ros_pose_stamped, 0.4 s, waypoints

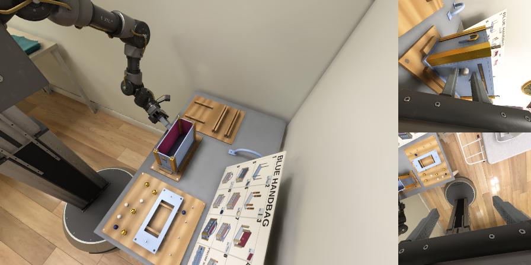R 336 -154 516, 0 0 -100, 0 -100 0, 110. L 327 404 76, 95 -25 -21, 6 -49 87, 26. Camera 676 56 735, -29 50 -82, 85 53 2
right_pose: {position: {x: 0.3361, y: -0.1539, z: 0.5162}, orientation: {x: 1.000, y: -0.001, z: 0.000, w: 0.000}}
right_gripper: {position: 0.1100}
left_pose: {position: {x: 0.3271, y: 0.4038, z: 0.0763}, orientation: {x: 0.711, y: 0.314, z: 0.491, w: 0.393}}
left_gripper: {position: 0.0259}

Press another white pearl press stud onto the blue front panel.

right_pose: {position: {x: 0.3363, y: -0.1540, z: 0.5161}, orientation: {x: 1.000, y: -0.001, z: 0.000, w: 0.000}}
left_pose: {position: {x: 0.2499, y: 0.3638, z: 0.1575}, orientation: {x: 0.803, y: 0.149, z: 0.421, w: 0.395}}
